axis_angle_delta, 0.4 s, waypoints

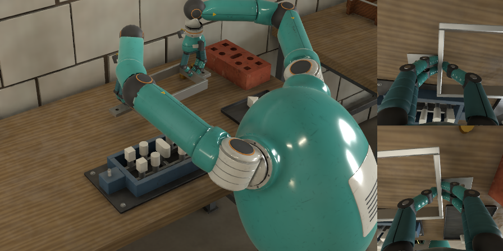R 506 -339 958, 0 0 -100, -34 -94 0, 2, tips 0 -11 144, 12 8 146, -12 8 146. L 596 -82 959, 10 -3 -99, -34 -94 0, 2, tips 0 10 144, 12 -10 146, -12 -10 146. Base. Camera -391 1312 2059, 39 -72 -58, -87 -49 2

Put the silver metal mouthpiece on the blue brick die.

right position: -3.5 5.0 4.7; rotation: 0.04 -0.08 -1.00 0.4; gripper: 0.0; thumb: 0.0 3.0 -2.0; index: 0.0 -2.6 -1.5; middle: 0.0 -2.5 -1.4
left position: -3.2 4.9 4.5; rotation: -0.02 -0.17 -0.99 0.6; gripper: 0.0; thumb: 0.0 -3.1 -2.1; index: 0.0 2.5 -1.4; middle: 0.0 2.5 -1.4
base: 0.0 0.0 0.0
